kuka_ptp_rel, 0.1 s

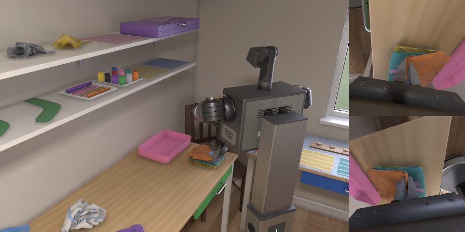R joints 74 20 -122 67 -28 5 11, 598 -144 84, 16 35 -92, -73 -59 -35, 7. L joints 68 -13 -119 65 -62 -33 120, 507 -32 83, 38 9 -92, 72 59 35, 7. Torso joints 892. Base. Camera -1102 962 1152, 85 -37 -38, -39 -92 2

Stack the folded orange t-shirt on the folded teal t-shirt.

R: PTP_REL {A1 -0.33, A2 -0.41, A3 -0.14, A4 -1.04, A5 -0.65, A6 1.00, A7 -0.03}
R: GRIP(4.4)
L: PTP_REL {A1 -0.49, A2 0.27, A3 0.11, A4 -0.26, A5 1.12, A6 0.43, A7 -0.69}
L: GRIP(4.8)
